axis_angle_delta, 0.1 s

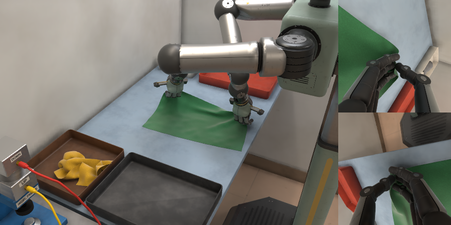R 243 -49 38, -10 -47 -88, 12 87 -48, 0, tips 0 -8 143, 23 -3 144, 0 10 148, -23 -1 144. L 609 -39 79, 39 -47 -79, 48 -63 61, 0, tips 0 10 143, 23 2 145, 0 -7 148, -23 0 145. Base. Camera -46 1226 933, 39 -73 -56, -88 -47 0

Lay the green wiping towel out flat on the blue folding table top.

right position: 0.0 0.3 0.0; rotation: -0.95 -0.30 0.13 3.1; thumb: 0.0 0.8 -0.4; index: 0.0 0.0 0.0; middle: 0.0 -1.0 -0.4; ring: 0.0 -0.1 -0.1
left position: 0.0 0.1 0.0; thumb: 0.0 -0.3 -0.1; index: 0.0 0.0 0.0; middle: 0.0 0.7 -0.3; ring: 0.0 0.0 0.0
base: 0.0 0.0 0.0
